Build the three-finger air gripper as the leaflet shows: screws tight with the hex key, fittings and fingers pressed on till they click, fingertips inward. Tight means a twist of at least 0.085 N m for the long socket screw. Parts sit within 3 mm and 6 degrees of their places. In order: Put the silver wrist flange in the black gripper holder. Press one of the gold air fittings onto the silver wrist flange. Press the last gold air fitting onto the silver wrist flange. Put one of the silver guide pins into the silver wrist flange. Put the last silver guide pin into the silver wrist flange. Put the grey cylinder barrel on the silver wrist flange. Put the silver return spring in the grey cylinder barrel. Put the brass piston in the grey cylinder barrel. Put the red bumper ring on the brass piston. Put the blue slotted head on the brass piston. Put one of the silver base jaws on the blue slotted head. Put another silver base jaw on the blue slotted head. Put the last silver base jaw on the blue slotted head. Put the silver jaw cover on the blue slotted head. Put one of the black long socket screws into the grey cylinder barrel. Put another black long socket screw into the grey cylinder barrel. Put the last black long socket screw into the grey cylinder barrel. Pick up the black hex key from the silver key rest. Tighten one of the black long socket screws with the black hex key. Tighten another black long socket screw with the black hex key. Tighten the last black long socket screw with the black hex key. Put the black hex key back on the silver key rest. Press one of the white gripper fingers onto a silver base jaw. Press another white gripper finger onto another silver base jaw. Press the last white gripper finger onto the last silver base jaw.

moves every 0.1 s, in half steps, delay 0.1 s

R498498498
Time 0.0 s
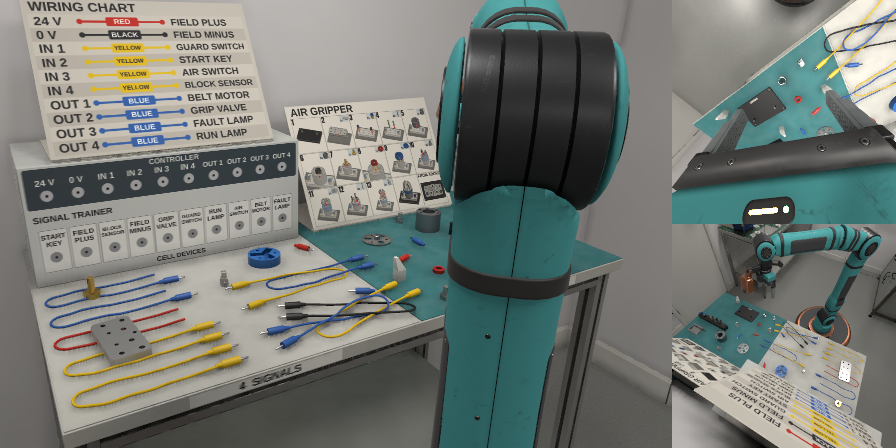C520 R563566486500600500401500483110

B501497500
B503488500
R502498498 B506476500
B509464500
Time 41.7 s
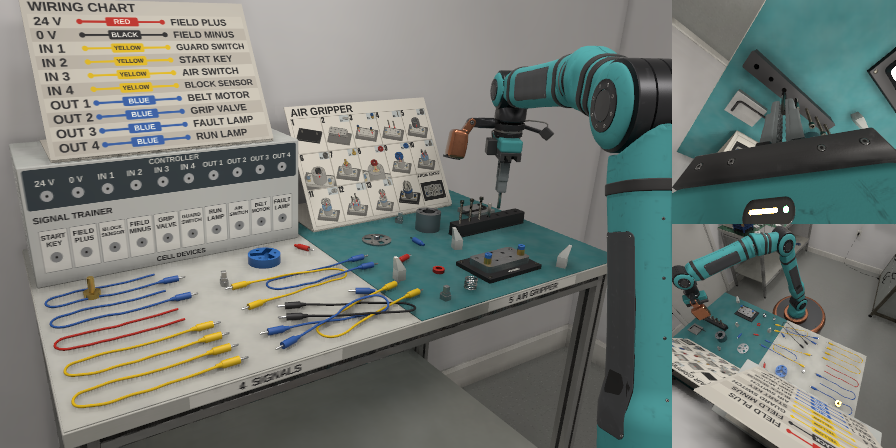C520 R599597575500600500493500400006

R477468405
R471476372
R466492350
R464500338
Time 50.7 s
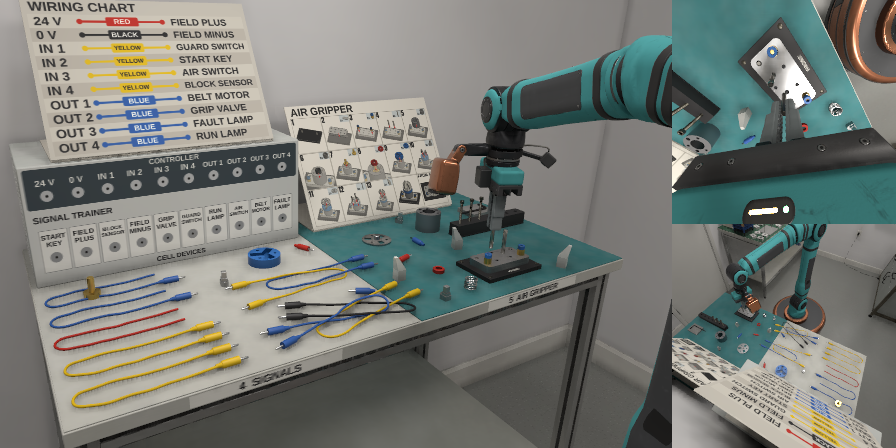C520 R580600516500600500510500400006

hold
R500500498
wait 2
R500502500
R498504500500502500500
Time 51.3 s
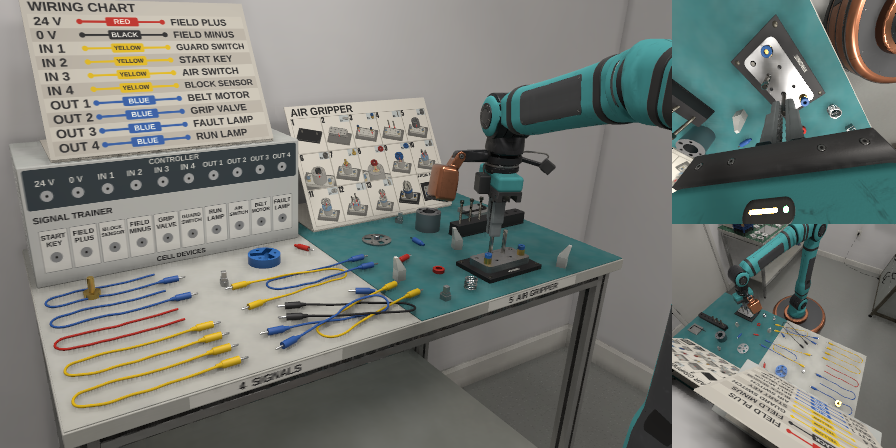C520 R580601515500600500510500401006

R498506500
R498508500
R500508498
R500508498
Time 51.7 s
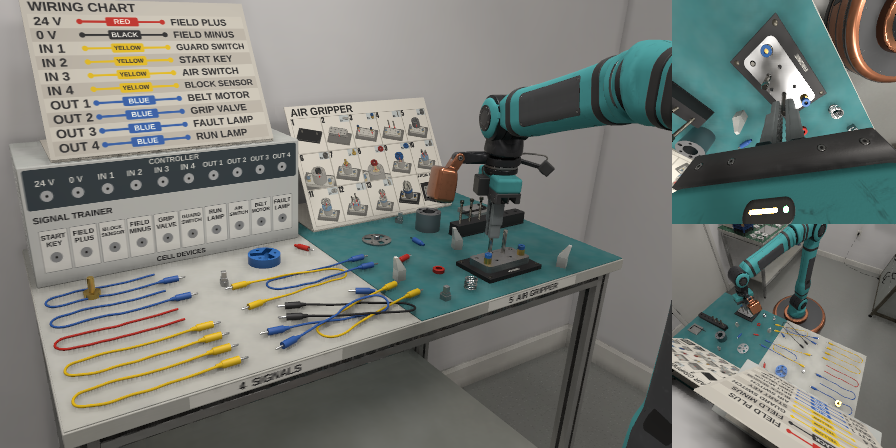C520 R579603516500600500509500400006

hold
hold
hold
hold
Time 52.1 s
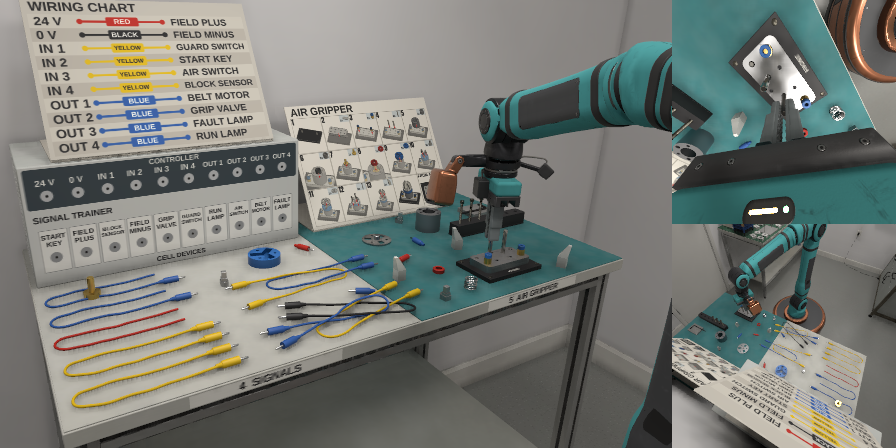C520 R579604516500600500509500400006

R500502498
R500506498
R500508498
R500506498500498500514
R500502498500498500509
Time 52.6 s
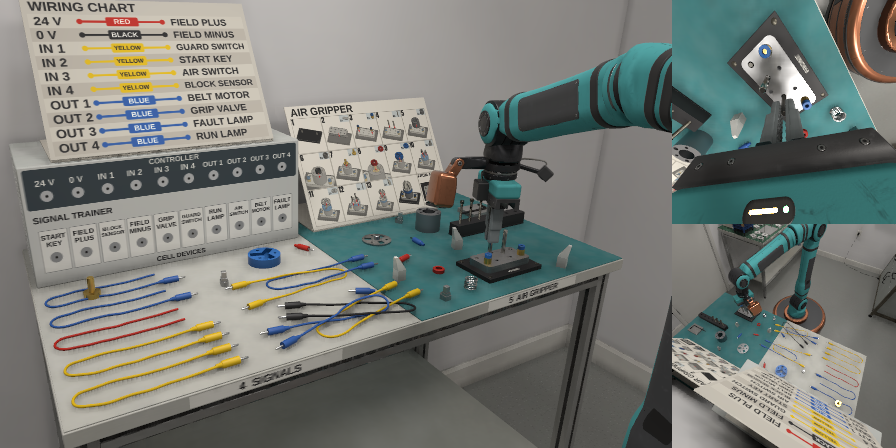C520 R579605516500600500509500400006

hold
hold
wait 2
R500480498
R498462504
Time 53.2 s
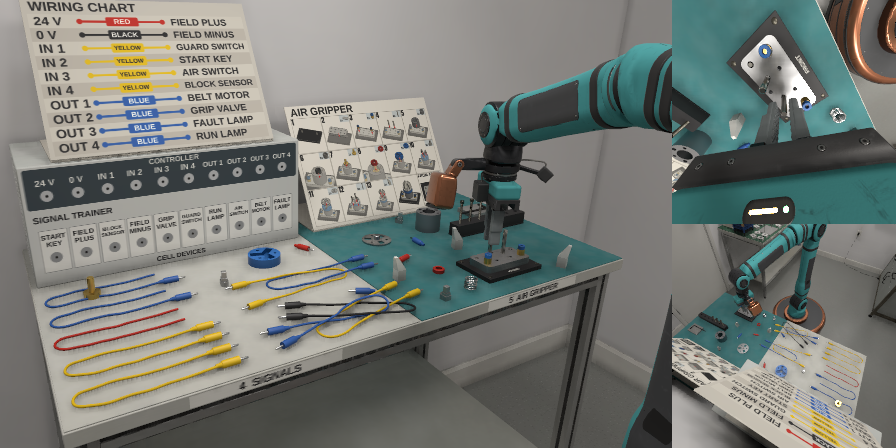C520 R579605516500600500510500401015

R489444527
R475442557500502500540
R457456596500502500540
R445478625500502500540
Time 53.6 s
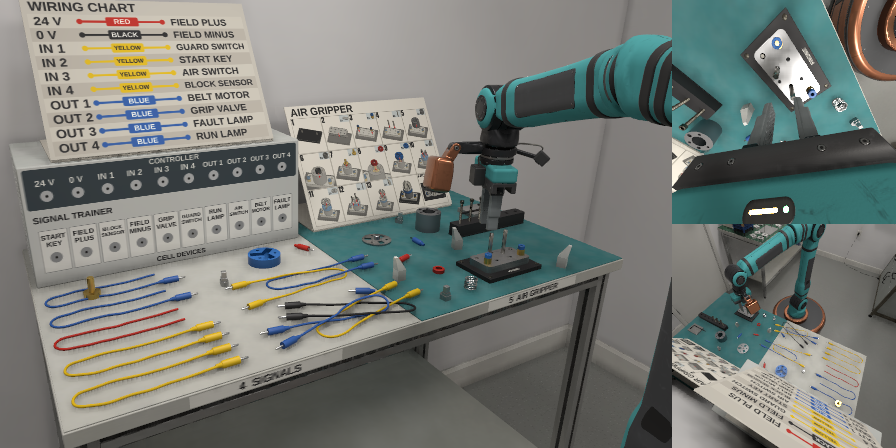C520 R576597523500600500509500400049

R438496645500502500523
R436508655500502500500
R434514653500504500500
R436520647502504500500
